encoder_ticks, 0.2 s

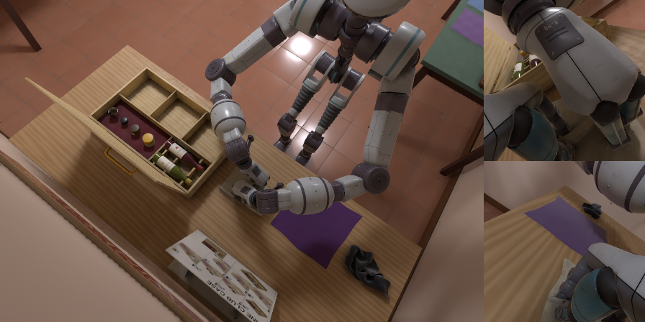R joints 68 28 -53 96 74 -74 -40, 662 14 842, 1 -2 -100, 1 100 -2, 0, tips 22 46 154, 29 66 155, 6 62 155. L joints 77 26 -59 79 84 -72 -51, 755 8 841, 0 2 -100, 1 100 2, 0, tips 22 -44 154, 30 -65 155, 6 -62 155. Torso joints 480. Base. Camera 1156 166 2197, -36 -18 -91, -59 80 8
2819,2372,1442,3141,2890,1204,1595,0,22,46,154,29,66,155,6,62,155,2927,2343,1380,2943,3001,1229,1463,0,22,-44,154,30,-65,155,6,-62,155,480,0,0,2048

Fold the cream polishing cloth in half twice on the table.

2818,2371,1441,3139,2891,1204,1595,0,23,65,148,29,55,151,7,56,152,2927,2342,1379,2939,3000,1228,1461,0,23,-60,149,30,-57,151,6,-56,152,480,0,0,2048
